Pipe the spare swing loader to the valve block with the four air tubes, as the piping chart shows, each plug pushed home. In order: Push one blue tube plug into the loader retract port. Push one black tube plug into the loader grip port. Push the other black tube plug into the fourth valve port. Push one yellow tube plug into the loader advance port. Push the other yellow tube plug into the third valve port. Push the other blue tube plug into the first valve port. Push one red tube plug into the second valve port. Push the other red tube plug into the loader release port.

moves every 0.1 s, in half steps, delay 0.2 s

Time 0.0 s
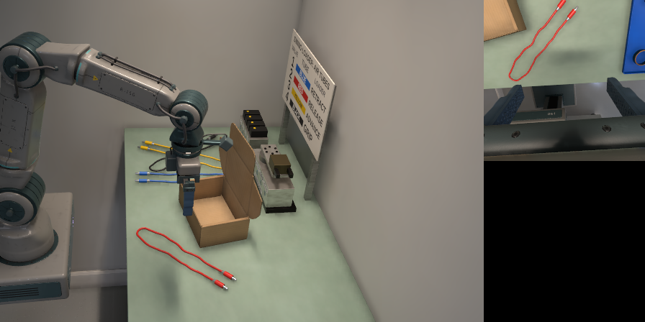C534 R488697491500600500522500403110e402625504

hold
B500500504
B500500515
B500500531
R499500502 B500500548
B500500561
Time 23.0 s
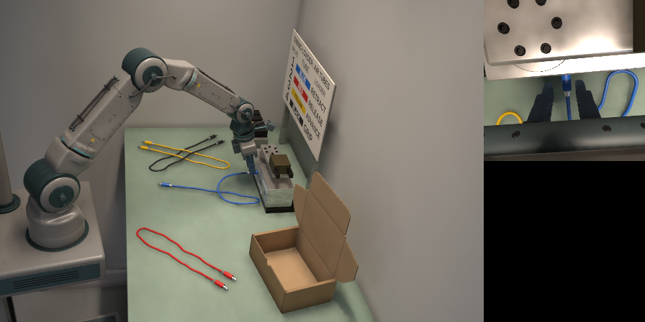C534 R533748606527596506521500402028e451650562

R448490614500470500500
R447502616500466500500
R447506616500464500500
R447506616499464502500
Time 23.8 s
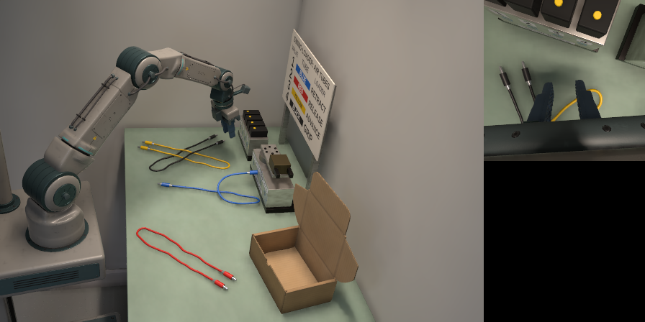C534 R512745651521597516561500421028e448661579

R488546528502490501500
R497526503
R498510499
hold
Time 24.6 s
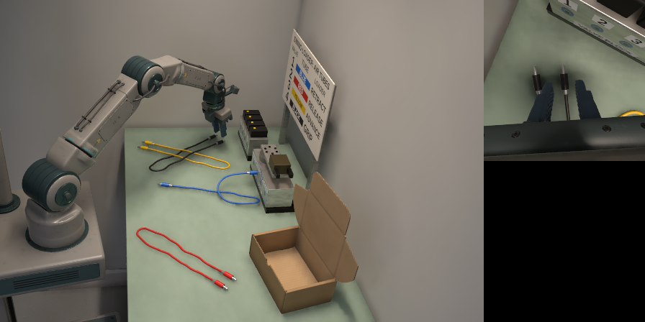C534 R507755662519596519570500428028e449668584

R500548500501498498500
R500540500
R500528500
hold
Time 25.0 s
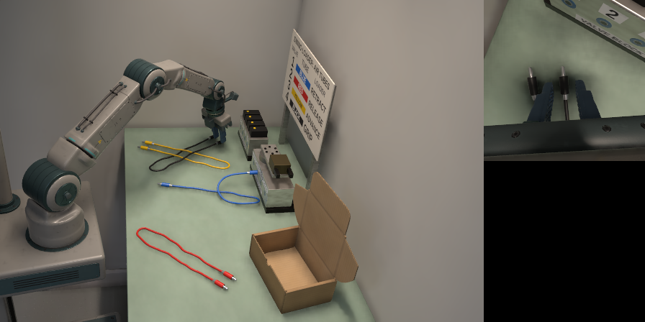C534 R507764662519596519570500429028e450671586

R501504498500500500472
hold
hold
hold
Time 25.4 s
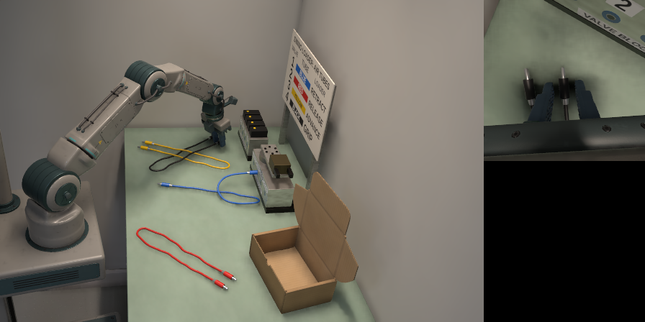C534 R507766663519596519571500429012e451672586

hold
hold
R501474498
R501442496
R505408485500506500500
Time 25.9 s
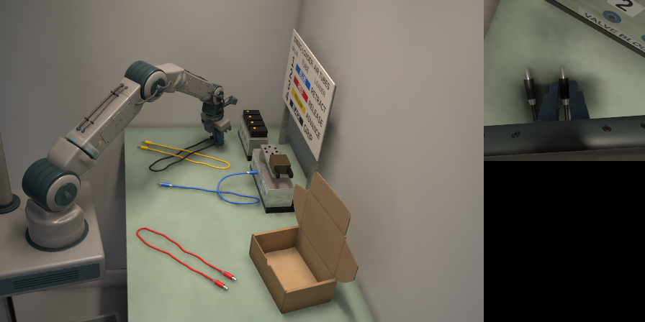C534 R507765662519596519570500429011e450671586

R508398465500514500500
R517414434501518498500
R525444407501520498500
R531474388501524498500
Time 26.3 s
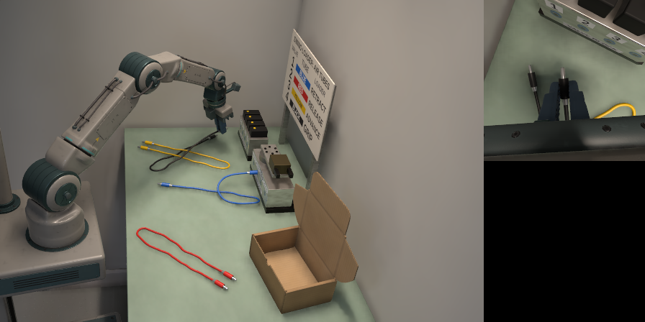C534 R509746656521596518565500424011e447660579

R531492382501526498500
R529500379501528498500
R531502380501528498500
R532504378501526498500
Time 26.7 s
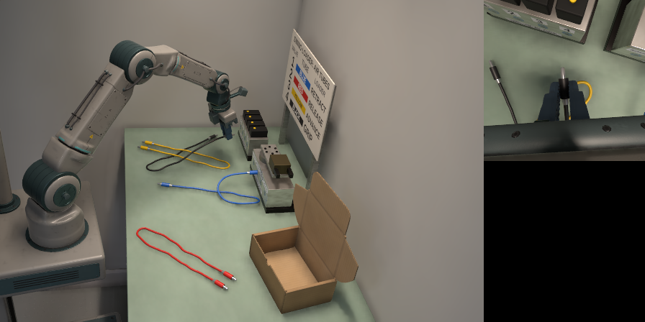C534 R515743632526596514550499414011e444649567

R531504380501526498500
R531504380501526498500
R533508382501524498500
R540526391499520498500
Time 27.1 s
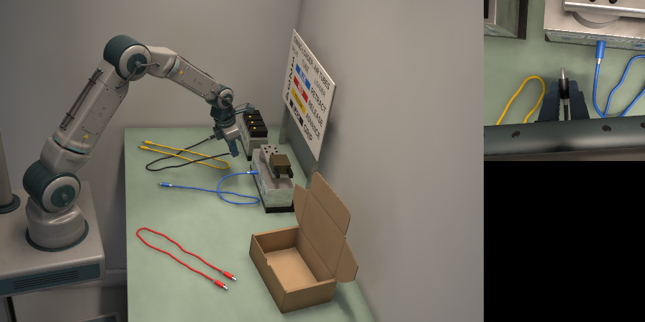C534 R521744607530595510533500406011e443642558

R546540407499518498500
R542550443498512499500
R530542477500506500500
R513526498
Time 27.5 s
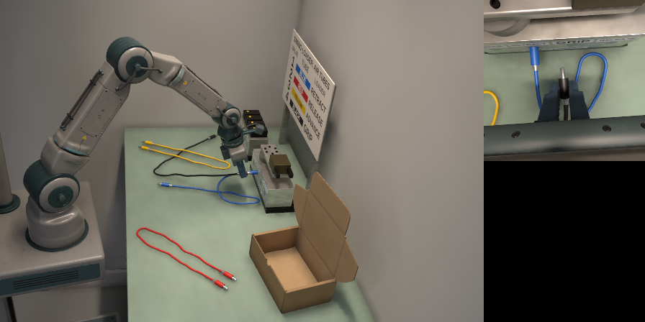C534 R530751589532595506521499402011e448643554

R504508499
hold
R500498500
hold
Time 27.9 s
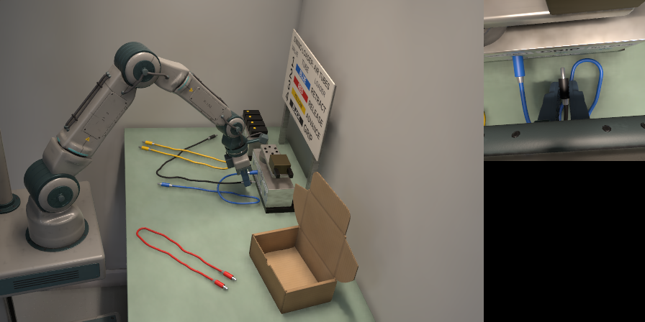C534 R532755588532595506520499402011e450645555

hold
hold
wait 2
R508504502501502498500
R513508504
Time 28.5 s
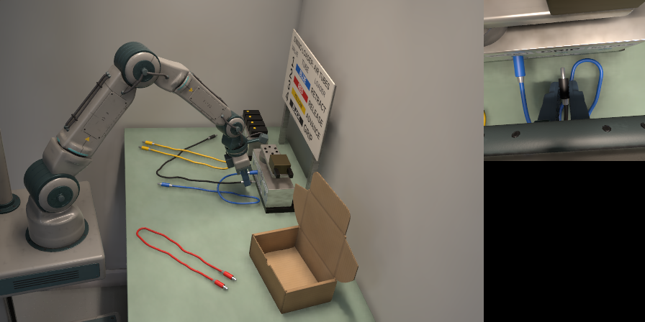C534 R531755589532595506520499402011e450645555

R519508506
R522502504502500501500
R520500504
R518498503
